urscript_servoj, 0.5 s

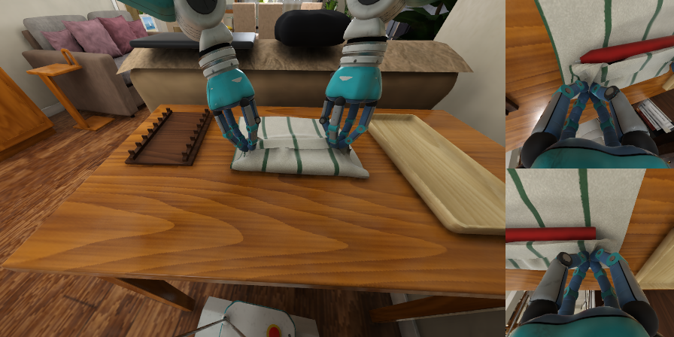R joints 85 30 -92 75 -75 78 7, 460 -105 783, -26 -3 -97, -60 -78 18, 4, tips 0 -9 124, 10 0 124, 0 8 124, -8 0 124. L joints 82 40 -93 91 -69 54 14, 425 71 780, -22 -36 -91, 76 -65 7, 3, tips 0 8 125, 10 0 125, 0 -9 125, -8 0 125. Torso joints 388. Base. Head 10 45. Camera 158 14 981, 70 12 -71, 17 -98 0
servoj([1.4877, 0.5151, -1.6140, 1.3023, -1.3141, 1.3588, 0.1168]) # right
rq_move(246) # right
set_thumb([0.000, -0.009, 0.124]) # right
set_index([0.010, 0.000, 0.124]) # right
set_middle([0.000, 0.008, 0.124]) # right
set_ring([-0.008, 0.000, 0.124]) # right
servoj([1.4225, 0.6976, -1.6281, 1.5824, -1.2065, 0.9395, 0.2475]) # left
rq_move(248) # left
set_thumb([0.000, 0.008, 0.125]) # left
set_index([0.010, 0.000, 0.125]) # left
set_middle([0.000, -0.009, 0.125]) # left
set_ring([-0.008, 0.000, 0.125]) # left
set_torso([0.388])
set_base([0.000, 0.000, 0.0000])
set_head([0.1746, 0.7839])

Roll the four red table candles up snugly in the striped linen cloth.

servoj([1.5037, 0.5184, -1.6037, 1.2869, -1.3005, 1.3803, 0.1028]) # right
rq_move(255) # right
set_thumb([0.000, -0.003, 0.123]) # right
set_index([-0.002, 0.000, 0.124]) # right
set_middle([0.000, -0.003, 0.124]) # right
set_ring([0.003, 0.000, 0.124]) # right
servoj([1.4370, 0.7047, -1.6135, 1.5741, -1.1883, 0.9648, 0.2385]) # left
rq_move(255) # left
set_thumb([0.000, -0.009, 0.116]) # left
set_index([-0.012, 0.000, 0.113]) # left
set_middle([0.000, 0.016, 0.114]) # left
set_ring([0.018, 0.000, 0.115]) # left
set_base([0.000, 0.000, -0.0001])
